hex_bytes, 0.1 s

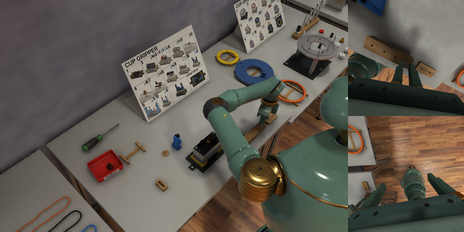R 756 952 880, 0 100 0, 82 0 -57, 110. L 390 1125 927, 0 100 0, 47 0 88, 15. Base. Camera 1184, 0 76 65, 100 0 0

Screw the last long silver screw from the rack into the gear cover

8008008008008008000007FD7FA7FC800800800FFF800800800
